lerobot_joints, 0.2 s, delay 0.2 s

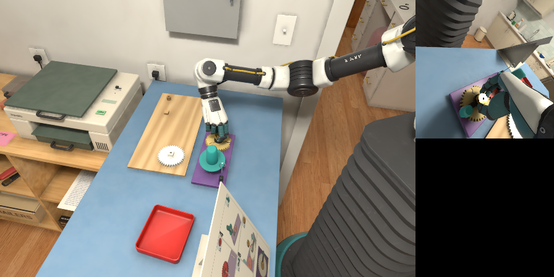R joints 30 37 66 72 -109 -98, 432 -415 57, 0 4 -100, -6 100 4, 21, tips 15 29 124, 24 66 125, 6 66 125, -11 42 56, -22 41 51. Torso joints 441. Base. Camera 700 273 783, -22 -67 -71, -95 30 2
{"j1.pos": 30.1, "j2.pos": 37.3, "j3.pos": 65.9, "j4.pos": 71.6, "j5.pos": -108.8, "j6.pos": -97.6, "grip.pos": 22, "thumb_x.pos": 14.8, "thumb_y.pos": 29.5, "thumb_z.pos": 124.0, "index_x.pos": 23.6, "index_y.pos": 65.9, "index_z.pos": 125.5, "middle_x.pos": 6.1, "middle_y.pos": 65.7, "middle_z.pos": 125.1, "ring_x.pos": -10.5, "ring_y.pos": 42.5, "ring_z.pos": 55.8, "little_x.pos": -22.0, "little_y.pos": 41.3, "little_z.pos": 51.2, "t1.pos": 441.3, "forward.pos": 0.0, "left.pos": 0.0, "turn_left.pos": 0.0}

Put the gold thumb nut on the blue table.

{"j1.pos": 30.3, "j2.pos": 37.7, "j3.pos": 67.5, "j4.pos": 72.3, "j5.pos": -109.9, "j6.pos": -96.1, "grip.pos": 7, "thumb_x.pos": 13.7, "thumb_y.pos": 40.3, "thumb_z.pos": 121.1, "index_x.pos": 23.0, "index_y.pos": 60.0, "index_z.pos": 124.5, "middle_x.pos": 6.0, "middle_y.pos": 60.5, "middle_z.pos": 123.3, "ring_x.pos": -10.8, "ring_y.pos": 42.7, "ring_z.pos": 55.4, "little_x.pos": -21.6, "little_y.pos": 41.3, "little_z.pos": 51.2, "t1.pos": 441.4, "forward.pos": 0.0, "left.pos": 0.0, "turn_left.pos": 0.0}
